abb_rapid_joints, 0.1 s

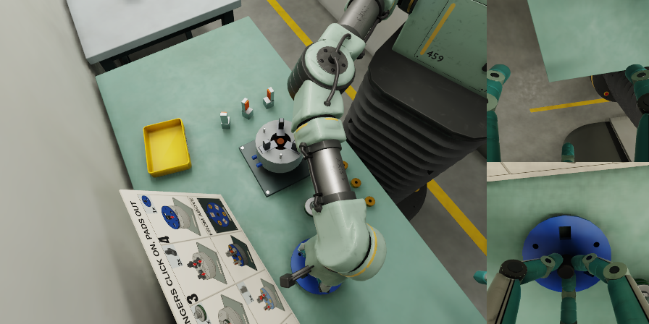R joints 95 -5 -105 49 -106 98 -17, 597 47 32, 0 0 -100, -77 -64 0, 12, tips 0 -16 146, 10 7 146, -12 8 146. L joints 121 50 -105 96 -111 120 -86, 487 305 217, 0 0 -100, 0 -100 0, 142, tips 0 82 147, 71 -41 147, -71 -41 147. Torso joints 279. Base. Camera 731 3 689, -28 -34 -90, -68 73 -6
T_ROB_R: MoveAbsJ [94.7,-5.0,-104.9,49.1,-106.2,97.9,-17.3], vmax, fine, tool0;
T_ROB_R: g_MoveTo 12.1;
T_ROB_R: Set_thumb [0.0,-15.7,145.9];
T_ROB_R: Set_index [9.8,7.2,145.6];
T_ROB_R: Set_middle [-11.7,8.3,145.5];
T_ROB_L: MoveAbsJ [121.0,49.5,-104.7,95.6,-110.6,120.2,-86.1], vmax, fine, tool0;
T_ROB_L: g_MoveTo 142.1;
T_ROB_L: Set_thumb [0.0,82.0,146.6];
T_ROB_L: Set_index [71.1,-41.0,146.5];
T_ROB_L: Set_middle [-71.1,-41.0,146.5];
Set_torso [279.1];
Set_base [0.0,0.0,0.0];

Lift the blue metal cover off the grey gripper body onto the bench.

T_ROB_R: MoveAbsJ [94.2,-5.1,-105.0,48.9,-106.4,97.3,-17.1], vmax, fine, tool0;
T_ROB_R: g_MoveTo 27.3;
T_ROB_R: Set_thumb [0.0,13.9,126.7];
T_ROB_R: Set_index [-21.9,-12.9,117.7];
T_ROB_R: Set_middle [21.2,-12.9,115.7];
Set_base [0.1,0.0,0.0];
